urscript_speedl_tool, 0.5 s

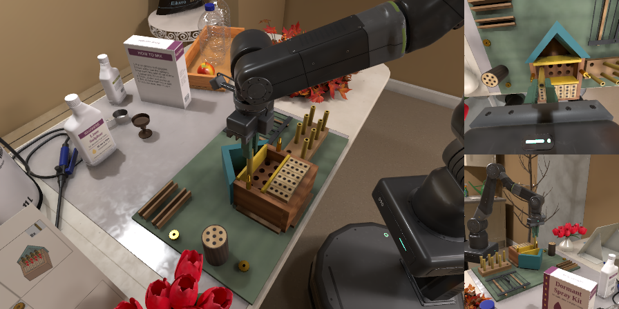R 30 462 449, 1 100 0, 57 0 82, 14. Camera 671, -2 73 69, 100 2 0

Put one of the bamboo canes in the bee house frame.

speedl(in_tool([0.000, -0.001, 0.040, 0.00, 0.00, 0.00]), a=5)
rq_move(235)
